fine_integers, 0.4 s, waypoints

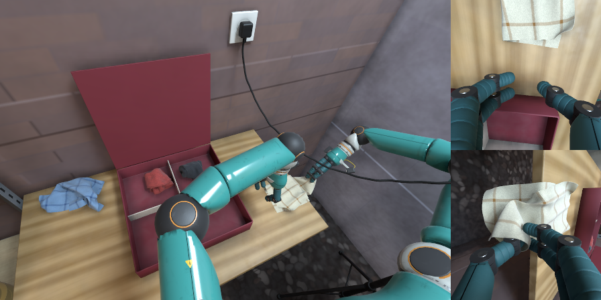R 457 -393 761, 1 74 -67, 0 67 74, 0, tips 0 -5 146, 12 4 147, -12 5 147. L 471 -149 834, 7 -1 -100, -99 9 -7, 29, tips 0 24 146, 12 -22 147, -12 -22 147. Base. Camera 252 191 1447, 53 -39 -75, -51 -85 8
45691,-39306,76087,93,28679,12698,0,0,-493,14636,1152,422,14676,-1151,530,14744,47129,-14923,83367,-20821,22887,-787,2883,0,2362,14587,1151,-2230,14685,-1152,-2232,14686,0,0,0

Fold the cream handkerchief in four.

45686,-39301,76079,95,28673,12713,0,0,806,14024,1152,-492,14296,-1151,-507,14308,45978,-21043,78895,-20966,23062,-421,2892,0,2373,14585,1152,-2219,14690,-1151,-2221,14692,17,8,0
